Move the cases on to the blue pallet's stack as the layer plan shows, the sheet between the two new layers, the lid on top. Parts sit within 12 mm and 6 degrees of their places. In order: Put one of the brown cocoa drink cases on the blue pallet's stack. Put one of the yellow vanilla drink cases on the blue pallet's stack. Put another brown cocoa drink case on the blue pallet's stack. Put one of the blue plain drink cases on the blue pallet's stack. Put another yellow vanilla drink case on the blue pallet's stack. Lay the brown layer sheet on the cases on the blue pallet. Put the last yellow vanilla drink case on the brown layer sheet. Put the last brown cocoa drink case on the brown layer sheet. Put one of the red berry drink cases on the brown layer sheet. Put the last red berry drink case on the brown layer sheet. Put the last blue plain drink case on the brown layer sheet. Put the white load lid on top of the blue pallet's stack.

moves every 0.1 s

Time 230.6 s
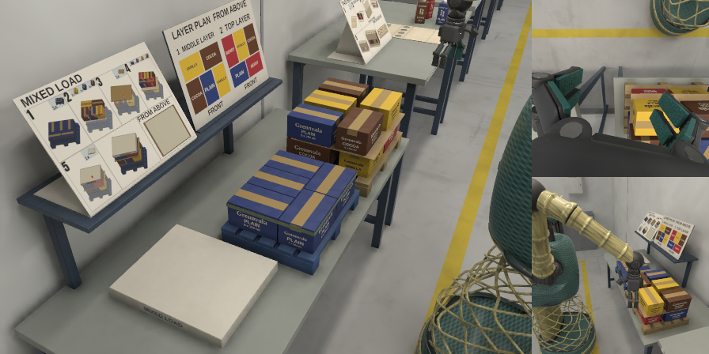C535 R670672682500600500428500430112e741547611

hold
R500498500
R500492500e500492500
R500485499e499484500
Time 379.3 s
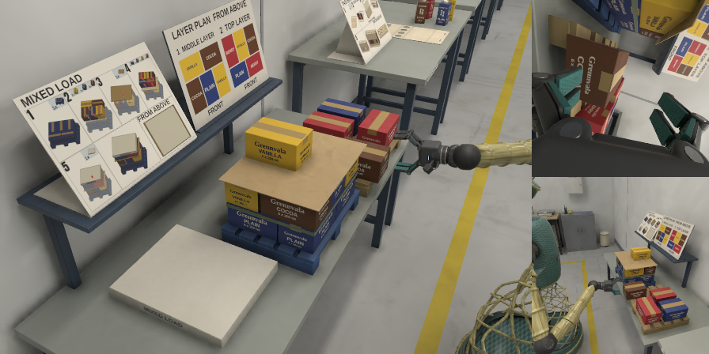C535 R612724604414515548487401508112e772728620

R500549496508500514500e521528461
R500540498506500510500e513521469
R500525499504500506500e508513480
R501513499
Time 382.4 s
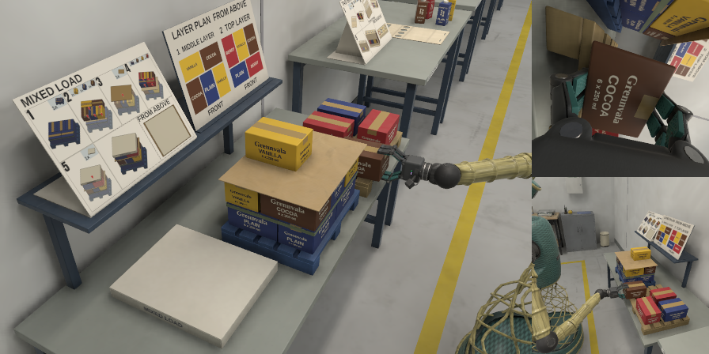C535 R602736610412506548495400503092e769734613

R501479501e502503496
hold
hold
hold
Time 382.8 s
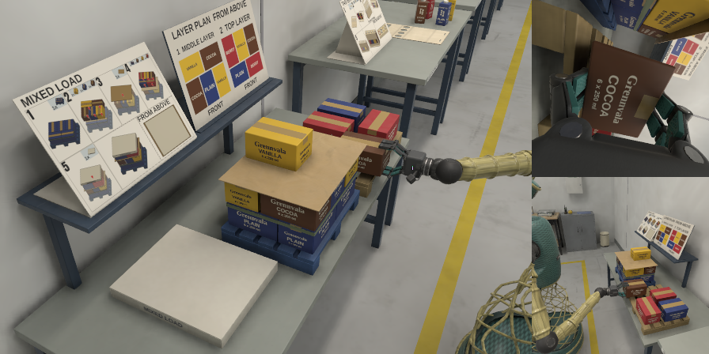C535 R602732610412504548496400502092e769734613

hold
R500495499503500505500
R500495499503500506500
R500492499
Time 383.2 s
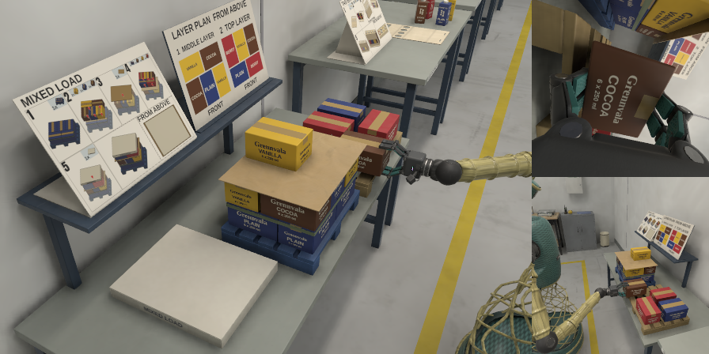C535 R602732610412502548498400501092e769734612

R499486499
R498473496
R496457493e490495508
R494446490e485494509
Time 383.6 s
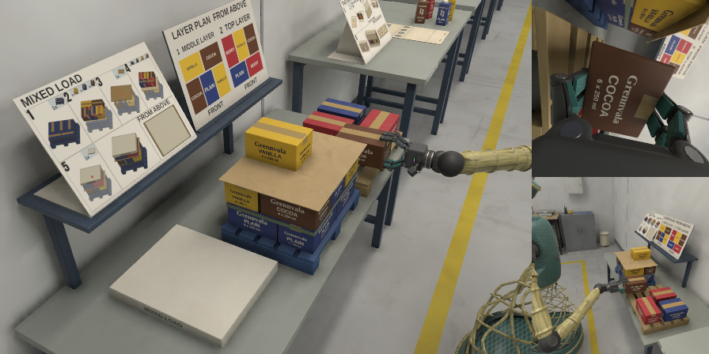C535 R601720608412504548497400502092e766732616

R493441490e481494509
R493442490e478494508
R493441490e476493508
R493441488e473494506
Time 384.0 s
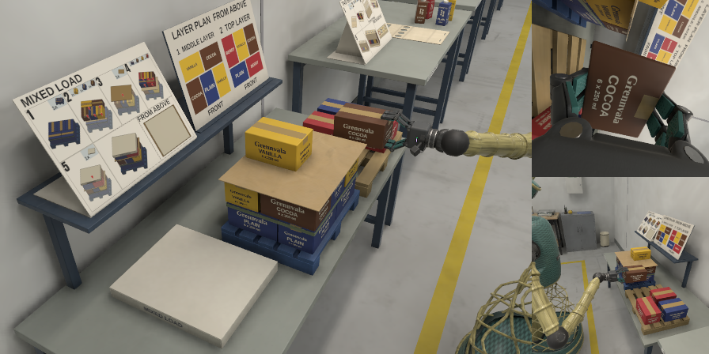C535 R598697604412504548497400502092e756727622

R493442486e471494504
R490447482e467496501
R487453479e461498495
R483467474e461504488
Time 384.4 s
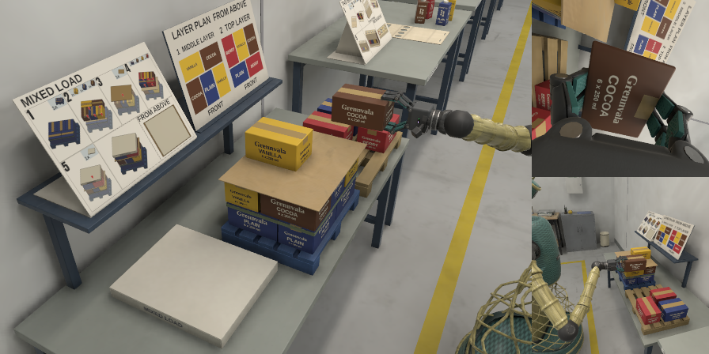C535 R593678596413503549497400501092e741724624

R481483470502500505500e465509483
R480499466e469514477
R478510461e472517472
R477516458e474518469
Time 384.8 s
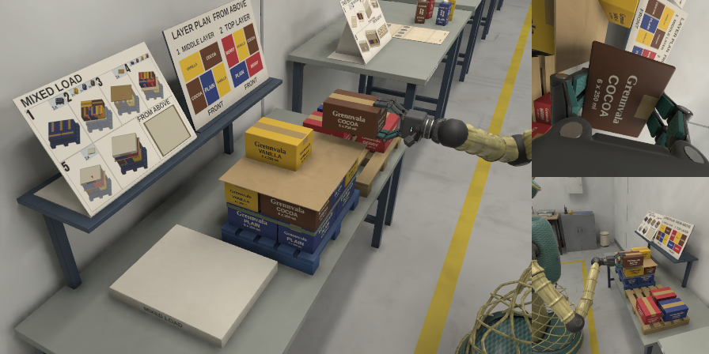C535 R584680581413502549499400501092e726729615

R477519460e478517469
R481517467e483513474
R488511478e490508483
R495503489e496504491
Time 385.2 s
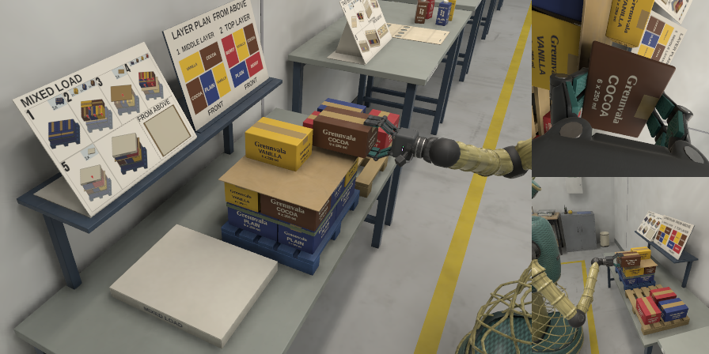C535 R576687569413502549498400501092e717734604

R499499496502500504500e500502496
Re502500499
hold
hold
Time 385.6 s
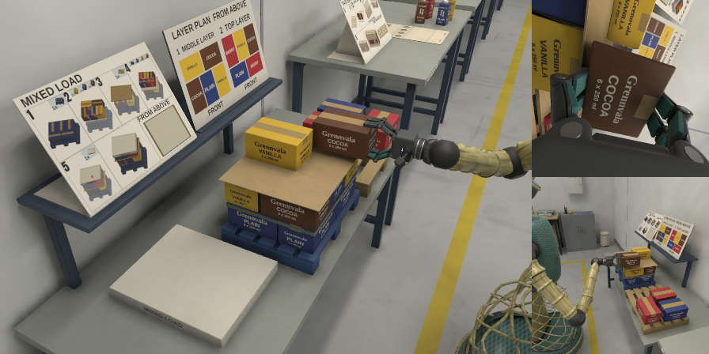C535 R576688568413502549498400501092e717735603

R500500498503500505500
R499503495
R499507494503500505500
R499505496
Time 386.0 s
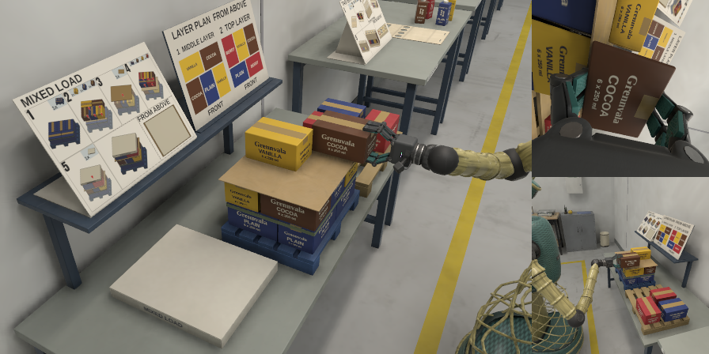C535 R575691567413500549500400500092e717736602

R499504499e504504497
R500501500e503503498
Re503501499
R501500499501500501520
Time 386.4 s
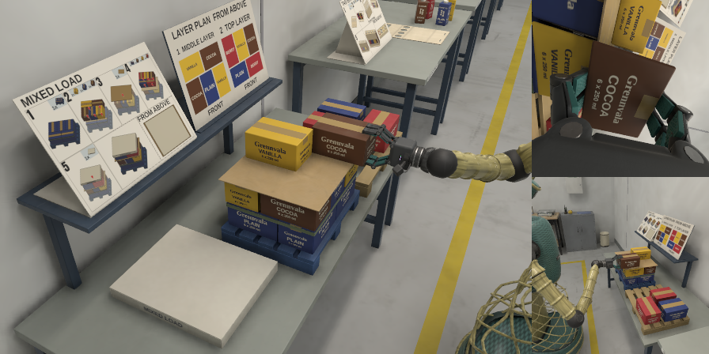C535 R575693567413500549500400500092e718737601

hold
hold
hold
hold
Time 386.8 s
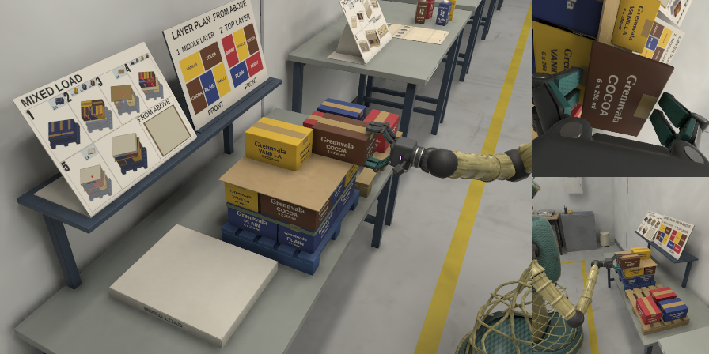C535 R575692567413499549501400499112e718736602

hold
R500500500
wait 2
R507500496
R514500491e509506496
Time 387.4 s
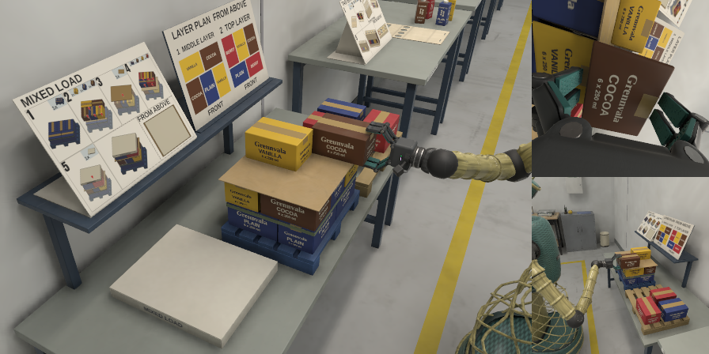C535 R576693566413499549501400499112e719737602

R521500488499500498500e511507495
R523500487498500496500e510506495
R517501491495500491500e501503496
R509502494492500487500
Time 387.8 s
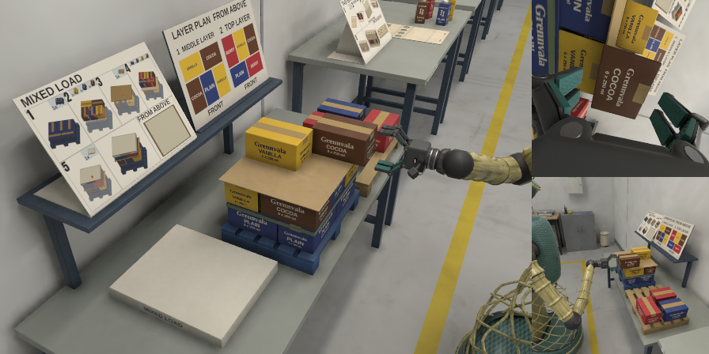C535 R585693561413507548494400503112e722739600

R504502496492500486500
R502503497493500487500
R501501499
hold
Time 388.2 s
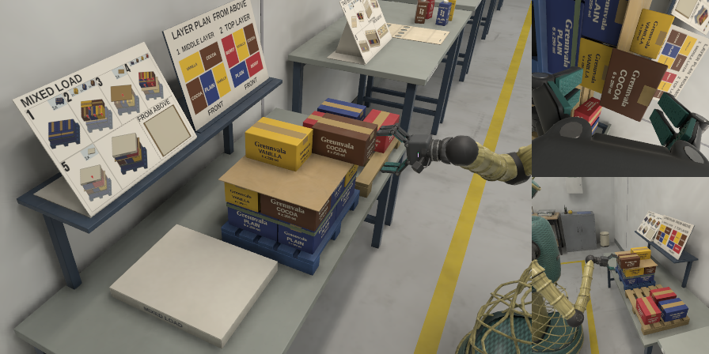C535 R586694560415525546478403512112e717738599

R500500499500500499500
R500500499500500499460
R500500500500500500460
R500500500500500500460
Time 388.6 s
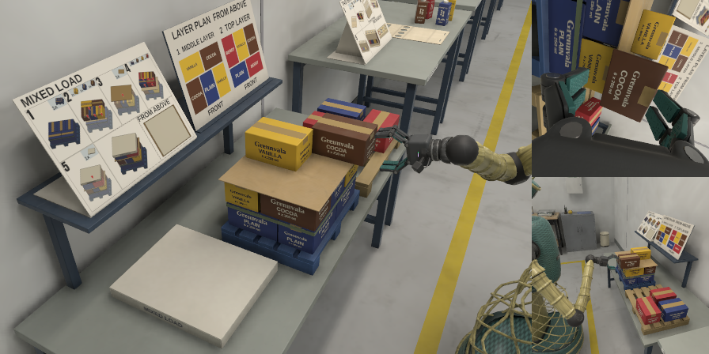C535 R586694560415526546477403512089e717738599

R500500500500500500460
R500500500500500500460
R500500500500500500460
R500500500500500500469
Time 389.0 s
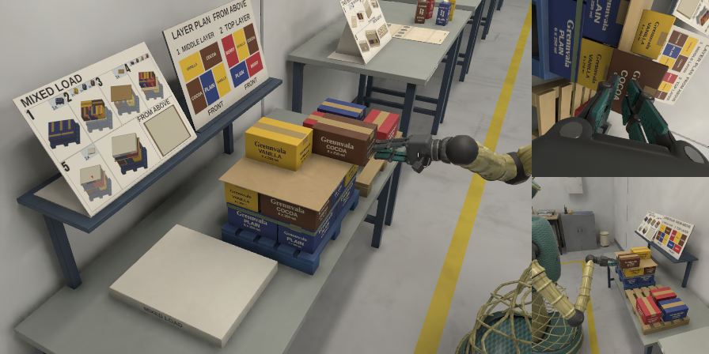C535 R586694560415526546477403512016e717738599

hold
hold
hold
R499499500
R494499503e498500498
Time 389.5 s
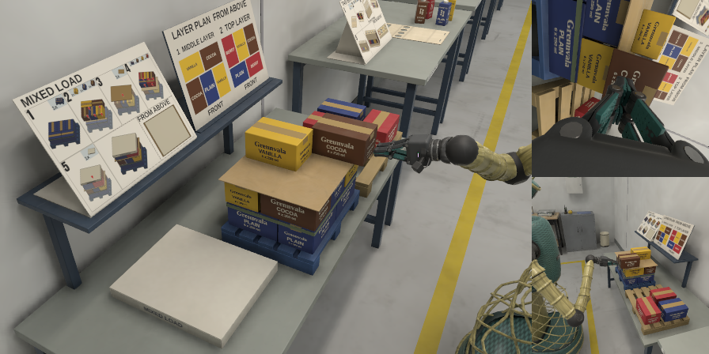C535 R586694560415526546477403512000e717738599

R488499507e495498499
R479500512e490495502
R472501515e486493504
R467500518e483491505
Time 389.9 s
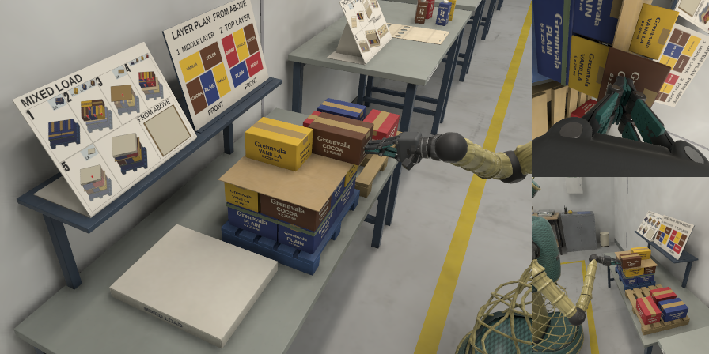C535 R578694564415526546477403512000e713736599

R465500519e482489505
R464500519e481488504
R464501520e481489503
R464501519e481489502
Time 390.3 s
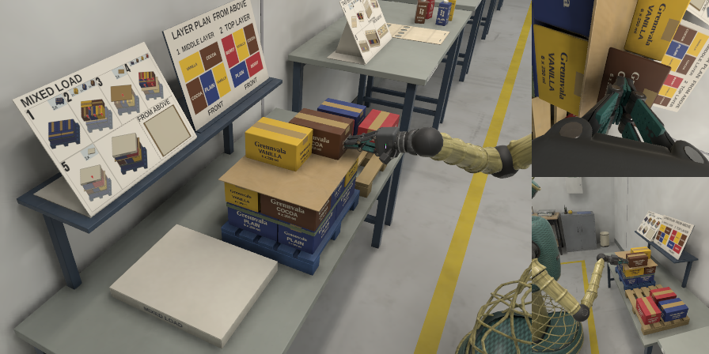C535 R563694572415526546477403512000e705731601

R465501518e481488501
R465501518e481488501
R468501518e482489502
R475501514e486491501
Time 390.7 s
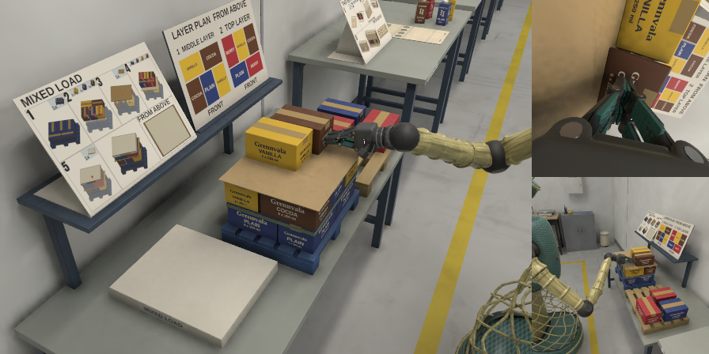C535 R549694580415526546477403512000e697727602

R483500510e490493500
R491500505
hold
hold
